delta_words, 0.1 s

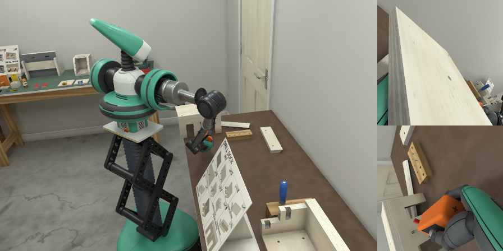R 23 878 1480, -8 -3 100, 66 75 7, 36, tips 14 23 124, 23 73 125, 7 74 125, -10 43 56, -22 41 51. L -3 868 1698, 11 1 -99, -99 2 -11, 13, tips 14 -30 124, 19 -58 125, 4 -58 125, -14 -59 121, -27 -56 108. Base. Camera 971, -4 48 88, 100 8 0

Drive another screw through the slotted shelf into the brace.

R left 2 up 2 away 9 tipaway 0 close 15t504534488i498481495m499484495r500499500l500500501 L up 1 near 2 tipleft 1 close 13t506462482i500516493m501512494r500500500l502505498 B500500500
